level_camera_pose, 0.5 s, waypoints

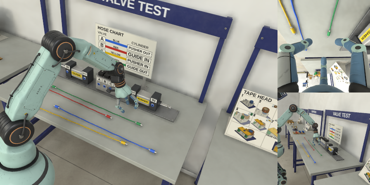R 37 880 1026, 36 93 -5, 72 -24 65, 66, tips 0 -41 147, 36 20 147, -36 20 147. Base. Camera 1032, 6 60 80, 99 -11 0
R509720507536593495572476565066t500500500i500500500m500500500 B500500500

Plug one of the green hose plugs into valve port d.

R522735509538591482592464511067i500501500m500501500
